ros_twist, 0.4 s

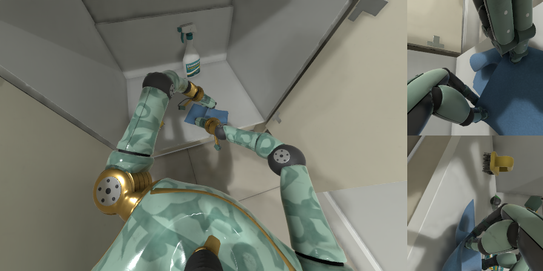R 439 199 36, 66 13 -74, -16 99 3, 0, tips 12 38 104, 13 51 105, 5 38 53. L 525 213 39, 43 9 -90, -16 99 2, 0, tips 12 -29 105, 14 -43 105, 5 -38 53. Camera 112 32 576, 42 22 -88, 47 -89 0

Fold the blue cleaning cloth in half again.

right_twist: {linear: {x: -0.001, y: 0.022, z: 0.076}, angular: {x: 0.14, y: 0.02, z: 0.08}}
right_gripper: {position: 0.000}
right_thumb: {thumb_x: 0.000, thumb_y: 0.000, thumb_z: 0.000}
right_index: {index_x: 0.000, index_y: 0.000, index_z: 0.000}
right_middle: {middle_x: 0.000, middle_y: 0.000, middle_z: 0.000}
left_twist: {linear: {x: -0.003, y: 0.027, z: 0.076}, angular: {x: 0.08, y: 0.01, z: 0.09}}
left_gripper: {position: 0.000}
left_thumb: {thumb_x: 0.000, thumb_y: 0.000, thumb_z: 0.000}
left_index: {index_x: 0.000, index_y: 0.000, index_z: 0.000}
left_middle: {middle_x: 0.000, middle_y: 0.000, middle_z: 0.000}
